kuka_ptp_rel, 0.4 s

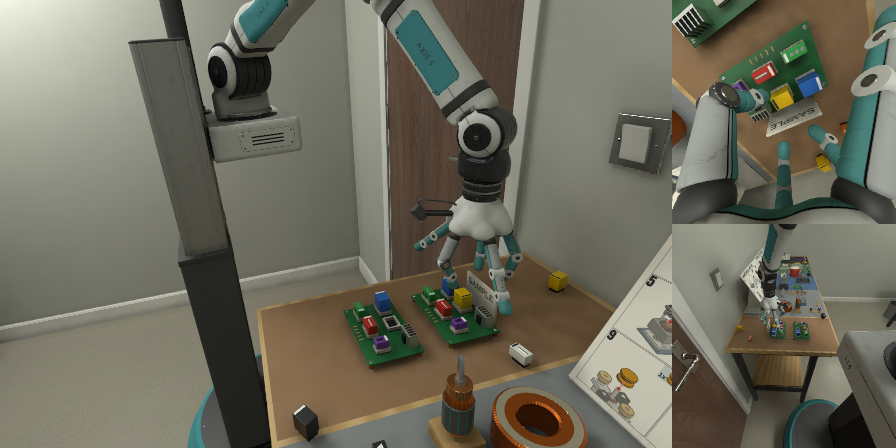R joints 60 52 90 0 39 -63, 353 -497 85, -1 2 -100, 100 6 0, 67, tips 0 -42 147, 113 -37 129, 24 33 147, -24 34 146, -110 -36 132. Torso joints 830. Base. Camera -44 -975 458, 27 87 -40, 94 -33 -8

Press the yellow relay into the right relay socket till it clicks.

PTP_REL {A1 -7.76, A2 8.58, A3 -17.48, A4 -0.56, A5 8.60, A6 3.97}
GRIP(67.3)
SET_little({little_x -1.3, little_y 0.0, little_z -1.0})
